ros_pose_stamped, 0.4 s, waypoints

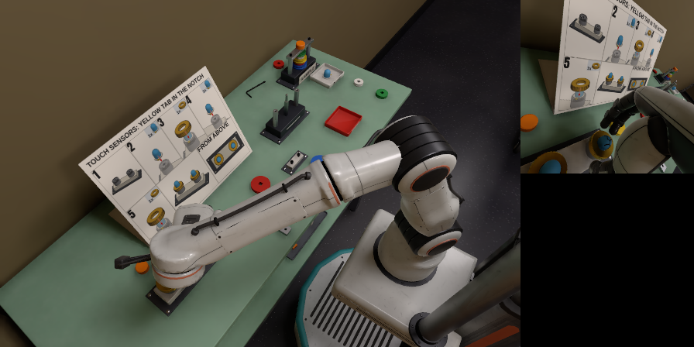R 496 344 925, 1 1 -100, 60 -80 0, 60, tips 21 26 177, 34 107 178, 9 106 178, -14 57 94, -30 56 84. Camera 134 556 1749, 35 -47 -81, -82 -57 -2
pose: {position: {x: 0.4960, y: 0.3444, z: 0.9247}, orientation: {x: -0.949, y: -0.314, z: -0.006, w: 0.003}}
gripper: {position: 0.0600}
thumb: {thumb_x: 0.0212, thumb_y: 0.0255, thumb_z: 0.1770}
index: {index_x: 0.0341, index_y: 0.1072, index_z: 0.1779}
middle: {middle_x: 0.0090, middle_y: 0.1065, middle_z: 0.1779}
ring: {ring_x: -0.0140, ring_y: 0.0575, ring_z: 0.0940}
little: {little_x: -0.0303, little_y: 0.0555, little_z: 0.0844}

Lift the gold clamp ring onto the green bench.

pose: {position: {x: 0.4955, y: 0.3448, z: 0.9232}, orientation: {x: -0.996, y: -0.085, z: 0.001, w: -0.001}}
gripper: {position: 0.0599}
thumb: {thumb_x: 0.0216, thumb_y: 0.0255, thumb_z: 0.1770}
index: {index_x: 0.0341, index_y: 0.1081, index_z: 0.1783}
little: {little_x: -0.0300, little_y: 0.0555, little_z: 0.0841}
